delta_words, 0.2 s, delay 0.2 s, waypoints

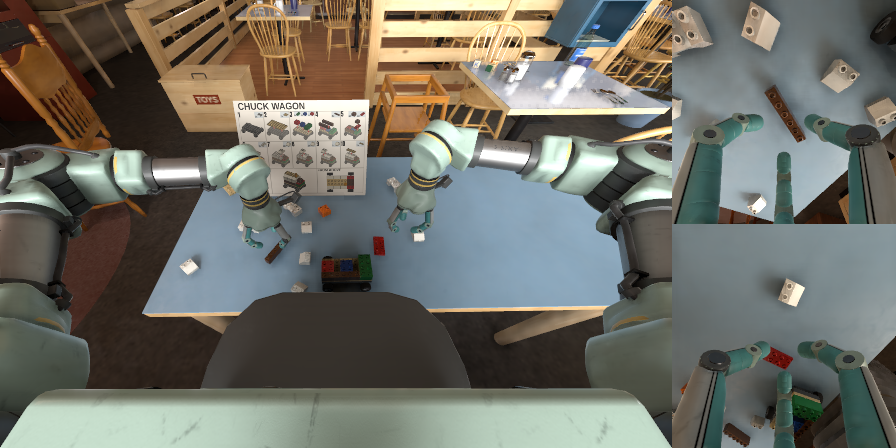R 187 478 375, 0 100 0, -5 0 -100, 37, tips 0 -27 147, 23 13 146, -23 14 146. L -177 511 350, 0 100 0, 87 0 -50, 54, tips 0 35 147, 30 -18 146, -30 -18 147. Base. Head 0 52. Camera 1292, 0 79 62, 100 0 0

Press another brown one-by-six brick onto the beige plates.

R right 1 tipaway 0 close 1t500500500i500501500m500500500 L left 1 down 7 near 2 open 1t500501500i500500500m500500500 B500500500 E501500
